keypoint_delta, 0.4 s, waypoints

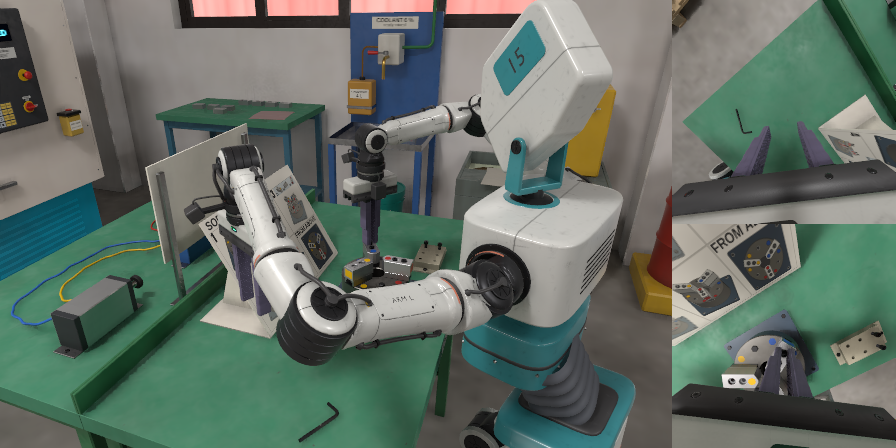R 75 559 1101, 0 100 0, 86 0 51, 11. L -159 498 741, 0 100 0, -63 0 78, 50. Base. Camera 697, -1 42 91, 100 2 0

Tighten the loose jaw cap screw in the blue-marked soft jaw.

R499499500509500522494500478 L500500500500501500500501500 B500500500
